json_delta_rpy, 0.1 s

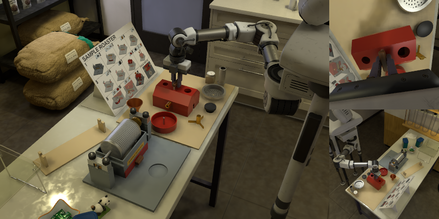R 703 -66 125, 0 0 -100, -100 -8 0, 16. Base. Camera 73 991 947, 43 -66 -62, -84 -55 0

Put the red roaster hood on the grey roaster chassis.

{"arm": {"position": {"x": 0.0, "y": 3.5, "z": 17.5}, "rotation": {"roll": 0.0, "pitch": 0.1, "yaw": 0.5}, "grip": 0.00}}
